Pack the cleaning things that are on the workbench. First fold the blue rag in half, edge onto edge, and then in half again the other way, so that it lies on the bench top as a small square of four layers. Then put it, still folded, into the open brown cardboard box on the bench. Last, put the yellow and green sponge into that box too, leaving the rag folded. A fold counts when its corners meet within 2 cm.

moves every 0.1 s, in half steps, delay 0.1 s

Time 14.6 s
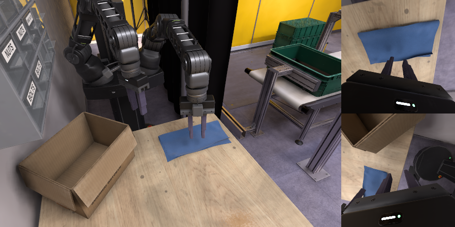C538 R465618408505600496425506566042e425537481 L518633384504599487600496500033e499563474

R423488553505470507503 L404506492502462509500
R437490546505474507500 L420504493502468509500
R452492535503480507500 L438504493503476507500
R476498517501488504500 L469506493501486504500
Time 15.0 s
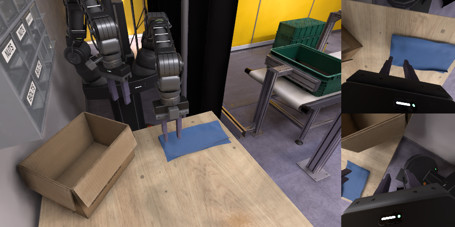C538 R448615420502600499412502548050e410527489 L496633383502599489596501529036e489561472

hold
R503502497502500502500
hold
L503502495500502500500
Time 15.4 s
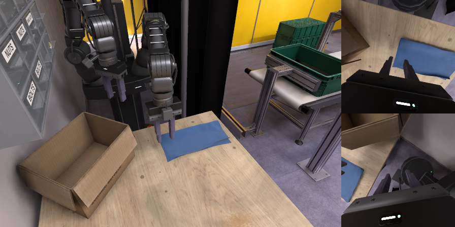C538 R444615423500600500410500543050e406526490 L492634383501599490594503535036e487562472

L517502497500512498500
L535504501501526496500
R505500495 L552506505501538494500
L562506507501546494503
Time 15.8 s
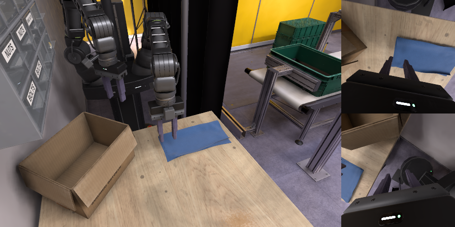C538 R444615423500600500410500543050e406526490 L494634383501599490596502528036e489561472

L566506506501550494500
L566506506502550492500
L568506506502550492500
L568506506502552492500
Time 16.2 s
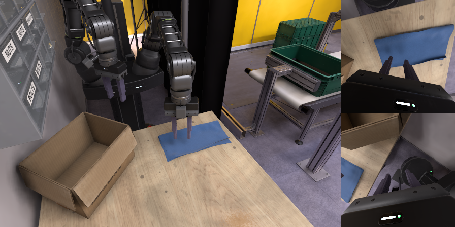C538 R444615423500600500410500543050e407526490 L509635387503599490599496488039e496561474

L571506505502552492500
L569506504502552492500
L571506505502552492500
L569506504501550494500
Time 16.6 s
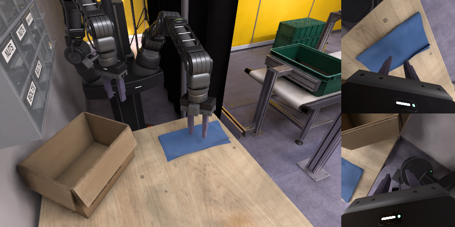C538 R444615423500600500410500543050e406526490 L524635390505599490586491450039e503562476

L569506504502550492500
L569506504502552492500
L567508504501548494500
L561514503501544494500
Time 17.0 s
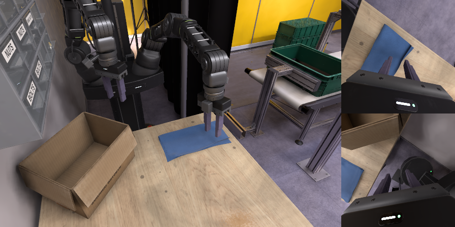C538 R444615423500600500410500543050e406526490 L538636392506599489559488420039e510565477

L547522498501534494500
L534530495502522498500
L520532492504512501500
L510534492504504501500
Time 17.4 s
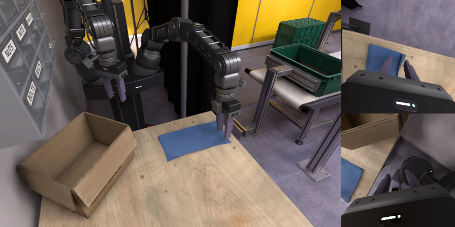C538 R444615423500600500410500543050e406526490 L548640394505599488535487407039e515570477

L506526491
L506518491502498500491
L505510495
L502506498502500500481
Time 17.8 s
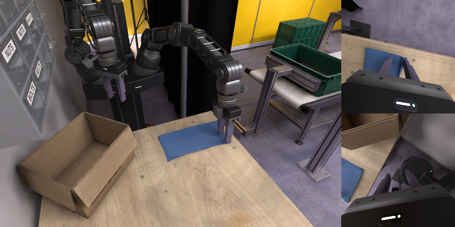C538 R444615423500600500410500543050e406526490 L548645394505599490534489407039e515574476

L502506500
L502504500500500500490
L502504502500500500490
L502504502500500500492
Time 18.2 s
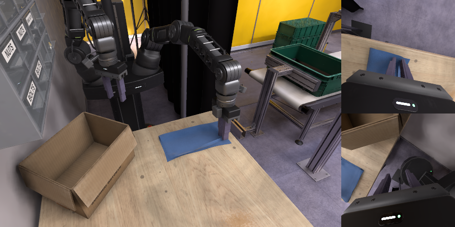C538 R444615423500600500410500543050e406526490 L548646396505599491534490407015e516571477

L502502502500500500495
L502502500
L504502499
L505504497
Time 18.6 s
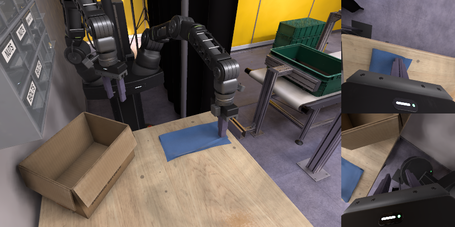C538 R444615423500600500410500543050e406526490 L547646398505599491534490407000e516567479

L503504497
L503504497
hold
L505502495
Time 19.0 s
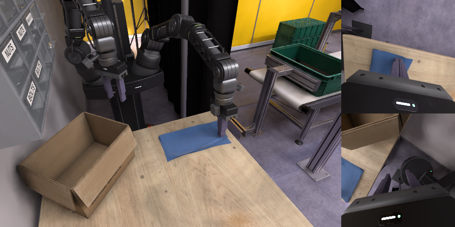C538 R444615423500600500410500543050e406526490 L547646398505599491534490407000e516566480

L506494493502500502500
L507486487
L508486479500500500500
L510492473
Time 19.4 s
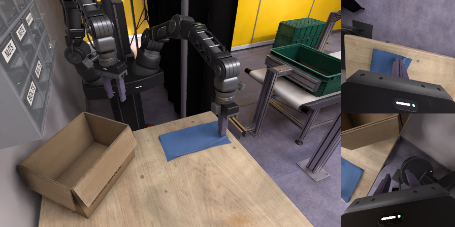C538 R444615423500600500410500543050e406526490 L547644398504600491534490407000e516568479

L512498474498500500500
L511506476497500497530
L510504482
hold
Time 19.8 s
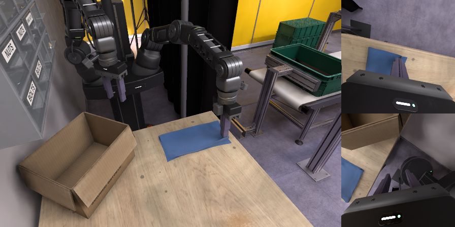C538 R444615423500600500410500543050e406526490 L548642394505599489534488407000e515572477

L506500491
hold
hold
L504502493
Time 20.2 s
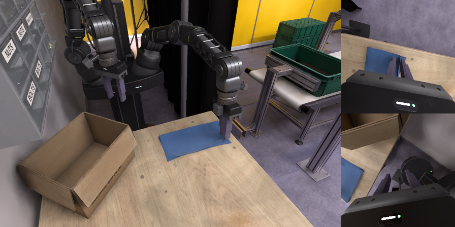C538 R444615423500600500410500543050e406526490 L549642394506599489534488407020e515572477

hold
hold
hold
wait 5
L512506482492500498500
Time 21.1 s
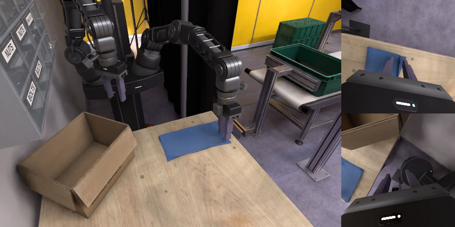C538 R444615423500600500410500543050e406526490 L548642394506599489534488407030e515572477

L516510471485500495500
L518508465479500492500
L516506463477500491500
L514502462477500491500
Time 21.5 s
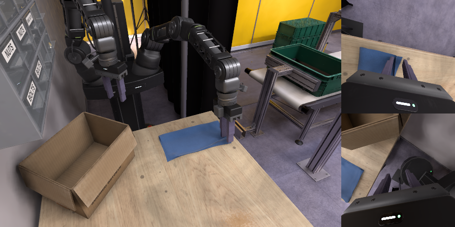C538 R444615423500600500410500543050e406526490 L550643391509598482533480408030e516567479

L513498466479500492500
L505484477494496499500
L494470489507492504500
L475468493512482509500
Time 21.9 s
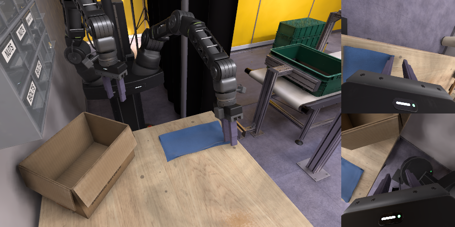C538 R444615423500600500410500543050e406526490 L552641384515594468533465412030e516564481

L460472494512468513503
L446484495507458514500
L435496498505450513500
L433500500503446513500
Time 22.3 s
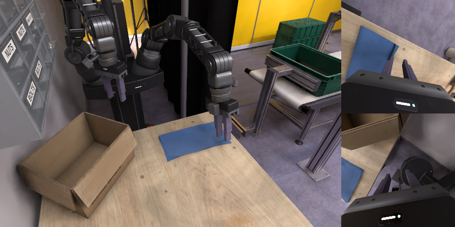C538 R444615423500600500410500543050e406526490 L545635384513596477550473418030e510566477

L431502498501446513504
L431502498501446513500
L429504497503446513500
L429502497503446513500
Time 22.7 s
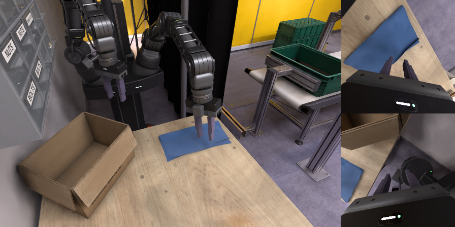C538 R444615423500600500410500543050e406526490 L526634385511598484584482450034e502562475

L429502497501446515500
L429502499501446515503
L431500498501446513500
L431500498501448513500
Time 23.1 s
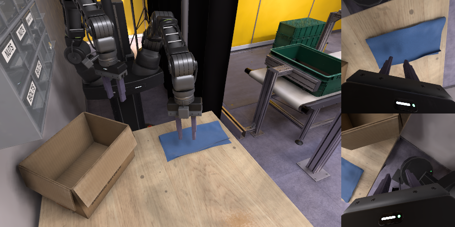C538 R444615423500600500410500543050e407526490 L510634385507599488599492489037e495561474

L433502498501450513500
L444502496502458511500
L458502495502470509500
L478502495501482506500
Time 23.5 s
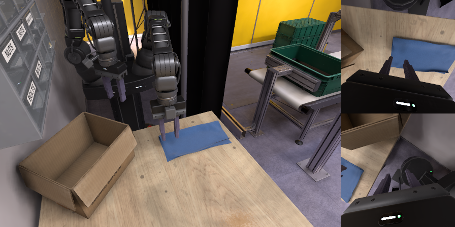C538 R444615423500600500410500543050e407526490 L496634385503600490597499523037e489560473

hold
hold
hold
hold
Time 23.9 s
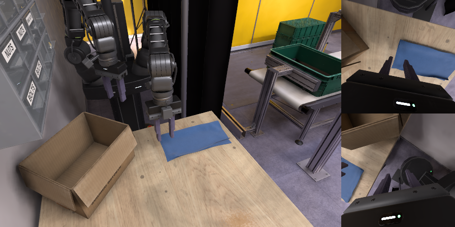C538 R444615423500600500410500543050e407526490 L492634385501600491594502534037e488560473

hold
hold
L504502493
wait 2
L501504496
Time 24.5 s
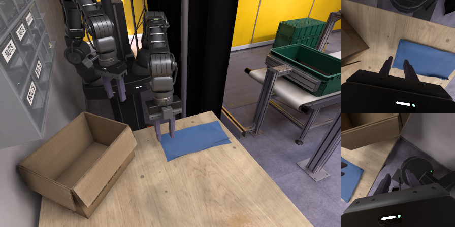C538 R444615423500600500410500543050e407526490 L492634384501600491594503534037e488561472

hold
L513504497500508498500
L531504500501522496500
L547506502501536496500
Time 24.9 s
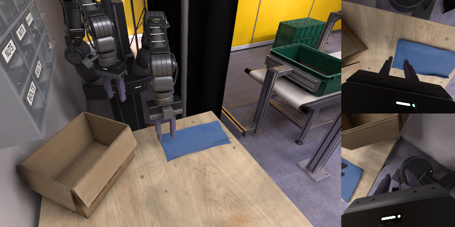C538 R444615423500600500410500543050e407526490 L493634385501600491596501529037e488561472

L561506503501548494500
L571506505502554492500
L574506506502556492500
L575506504501556494500
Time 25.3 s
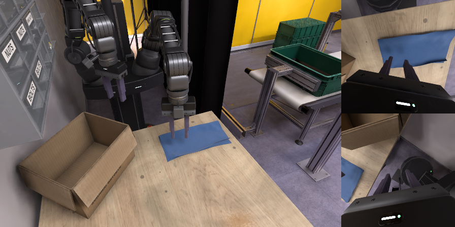C538 R444615423500600500410500543050e407526490 L505634387503600491600497497037e494560474

L575508504500556492500
L573508503500558492503
L573506503502558492500
L575506504502556492500
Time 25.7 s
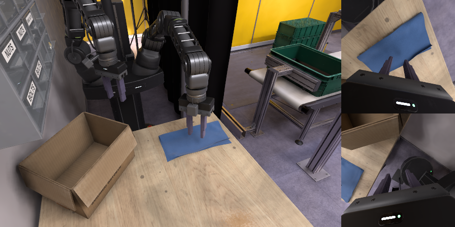C538 R444615423500600500410500543050e406526490 L523635390504599490586491449037e502561476

L573506503502556492500
L575506502500556492500
L573510501500556492500
L564516499502548492500
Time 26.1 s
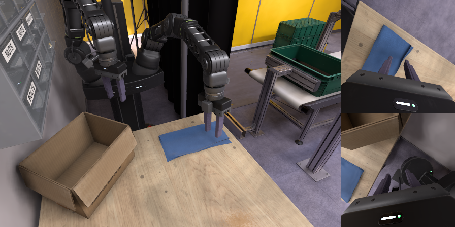C538 R444615423500600500410500543050e406526490 L536636392505599489560488421040e510565477

L548526496503536497500
L532532494502522498500
L518536494504510499500
L510532492
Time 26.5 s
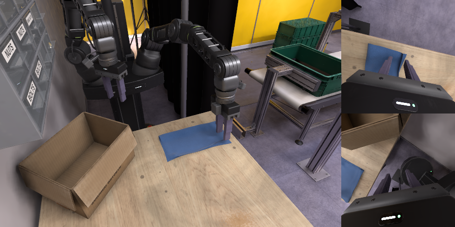C538 R444615423500600500410500543050e406526490 L547642393505599489534487407040e515571477

L506524491
L506514493500498500490
L502508498
L502508500502500502480
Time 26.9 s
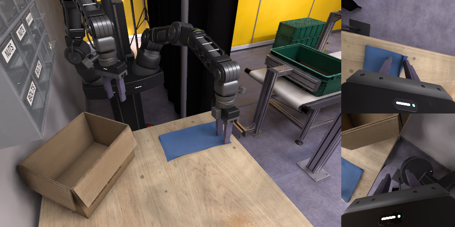C538 R444615423500600500410500543050e406526490 L547645393506599489534488407040e515573476

L502508502
L502508502500500500472
L502508502500500500500
L502508500500500500490e484450517
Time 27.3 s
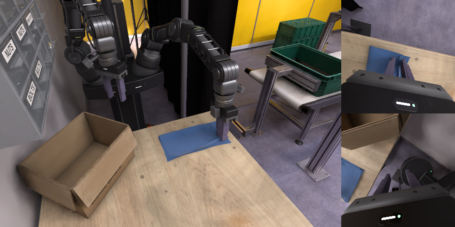C538 R444615423500600500410500543050e407526490 L546646395505599490534489407020e516570478

L502506500500500500495
L502506502502500500495
L504508501502500500495
L503508497500500502495
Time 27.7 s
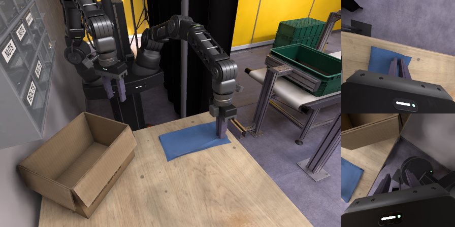C538 R444615423500600500410500543050e407526490 L546646397505599490534489406009e515567479

L503506497
hold
L503506497
L503502497
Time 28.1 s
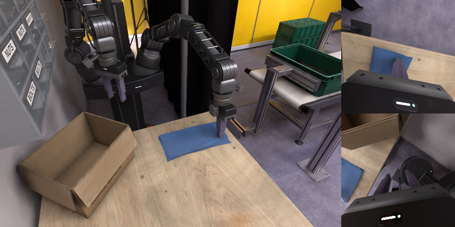C538 R444615423500600500410500543050e407526490 L545646397505599490534489406000e515566479

L505494495502500500500
L506484493
L504476491502500500500
L504474491
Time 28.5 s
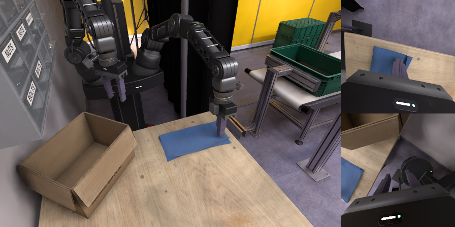C538 R444615423500600500410500543050e406526490 L545643398505599490534489406000e515566479

L504480491502500500500
L506486493
hold
hold
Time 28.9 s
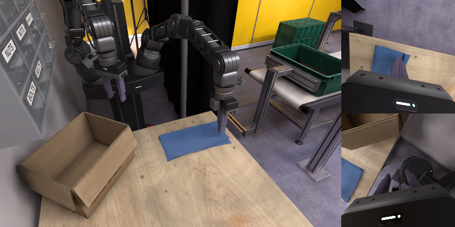C538 R444615423500600500410500543050e406526490 L546638397505600491534490406000e514566479

hold
hold
hold
L506504493
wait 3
L506504491503508497540
L507504487506516493500
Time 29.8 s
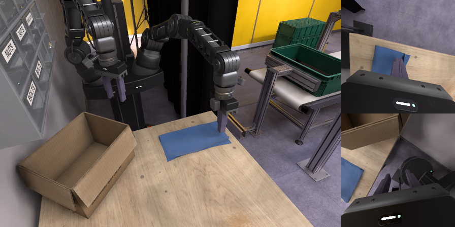C538 R444615423500600500410500543050e406526490 L546639397505600491533490406000e514566479

L508506481506524489500
L510506480509530488500
L510506480509534486500
L511508478510534484500
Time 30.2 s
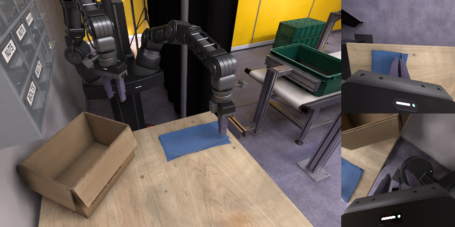C538 R444615423500600500410500543050e406526490 L547639395512599496512494401009e512571475

L510512480507528487500
L508518481506520491500
L507524487503512495500
L506526489501506496500
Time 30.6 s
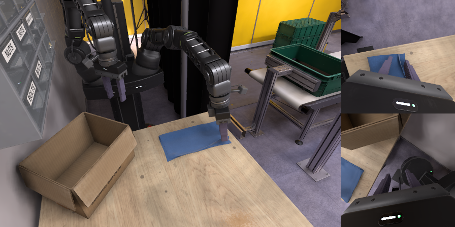C538 R444615423500600500410500543050e406526490 L547642393520598498493499400040e509576472

L506520491
L506516491500500500490
L505510495
L506506499500500500480
